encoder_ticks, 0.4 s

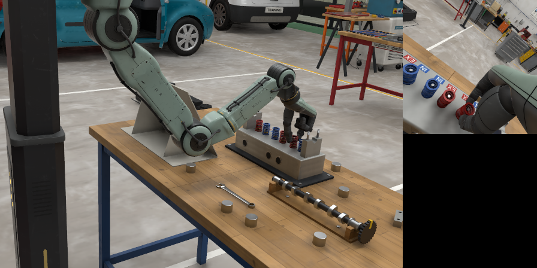R joints -2 31 94 5 -89 -6, 741 61 983, 0 0 -100, 98 17 0, 12, tips 20 34 148, 21 77 150, 8 54 76, -13 52 68. Torso joints 656. Base. Camera -233 -1195 1549, 41 84 -35, 91 -42 7
2023,2406,3122,2101,1035,1976,12,20,34,148,21,77,150,8,54,76,-13,52,68,656,0,0,2048

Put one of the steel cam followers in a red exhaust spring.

2024,2406,3122,2101,1035,1976,33,19,20,148,19,93,150,8,54,84,-13,48,77,656,0,0,2048
